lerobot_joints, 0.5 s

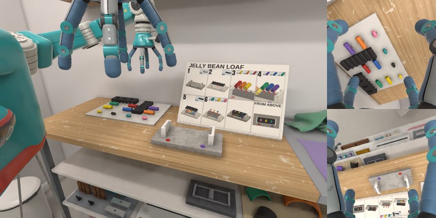R joints 109 29 -58 92 111 -106 2, 353 -3 328, 0 0 -100, 0 100 0, 126, tips 0 -73 123, 72 0 123, 0 72 123, -72 0 123. L joints 71 88 -45 104 -75 107 -65, 402 420 262, -1 0 -100, -19 -98 0, 108, tips 0 61 124, 60 0 124, 0 -60 124, -60 0 124. Torso joints 455. Base. Camera 379 -248 348, 13 92 -37, 99 -14 -1
{"right_j1.pos": 108.6, "right_j2.pos": 28.7, "right_j3.pos": -57.8, "right_j4.pos": 91.9, "right_j5.pos": 111.3, "right_j6.pos": -106.1, "right_j7.pos": 2.0, "right_grip.pos": 100, "right_thumb_x.pos": 0.0, "right_thumb_y.pos": -72.6, "right_thumb_z.pos": 123.2, "right_index_x.pos": 72.4, "right_index_y.pos": 0.0, "right_index_z.pos": 123.3, "right_middle_x.pos": 0.0, "right_middle_y.pos": 72.4, "right_middle_z.pos": 123.3, "right_ring_x.pos": -72.4, "right_ring_y.pos": 0.0, "right_ring_z.pos": 123.3, "left_j1.pos": 70.6, "left_j2.pos": 88.2, "left_j3.pos": -45.3, "left_j4.pos": 104.3, "left_j5.pos": -74.9, "left_j6.pos": 106.6, "left_j7.pos": -64.6, "left_grip.pos": 86, "left_thumb_x.pos": 0.0, "left_thumb_y.pos": 60.9, "left_thumb_z.pos": 123.6, "left_index_x.pos": 60.5, "left_index_y.pos": 0.0, "left_index_z.pos": 123.7, "left_middle_x.pos": 0.0, "left_middle_y.pos": -60.5, "left_middle_z.pos": 123.7, "left_ring_x.pos": -60.5, "left_ring_y.pos": 0.0, "left_ring_z.pos": 123.7, "t1.pos": 454.9, "forward.pos": 0.0, "left.pos": 0.0, "turn_left.pos": 0.0}

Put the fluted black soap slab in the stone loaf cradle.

{"right_j1.pos": 108.4, "right_j2.pos": 28.7, "right_j3.pos": -57.9, "right_j4.pos": 91.9, "right_j5.pos": 111.1, "right_j6.pos": -106.0, "right_j7.pos": 1.9, "right_grip.pos": 100, "right_thumb_x.pos": 0.0, "right_thumb_y.pos": -72.5, "right_thumb_z.pos": 123.2, "right_index_x.pos": 72.3, "right_index_y.pos": 0.0, "right_index_z.pos": 123.3, "right_middle_x.pos": 0.0, "right_middle_y.pos": 72.3, "right_middle_z.pos": 123.3, "right_ring_x.pos": -72.3, "right_ring_y.pos": 0.0, "right_ring_z.pos": 123.3, "left_j1.pos": 58.1, "left_j2.pos": 95.9, "left_j3.pos": -45.9, "left_j4.pos": 101.1, "left_j5.pos": -77.8, "left_j6.pos": 96.3, "left_j7.pos": -100.2, "left_grip.pos": 68, "left_thumb_x.pos": 0.0, "left_thumb_y.pos": 47.1, "left_thumb_z.pos": 124.1, "left_index_x.pos": 38.2, "left_index_y.pos": 0.0, "left_index_z.pos": 123.3, "left_middle_x.pos": 0.0, "left_middle_y.pos": -39.2, "left_middle_z.pos": 123.3, "left_ring_x.pos": -39.2, "left_ring_y.pos": 0.0, "left_ring_z.pos": 123.3, "t1.pos": 455.8, "forward.pos": -1.3, "left.pos": 0.0, "turn_left.pos": 0.0}
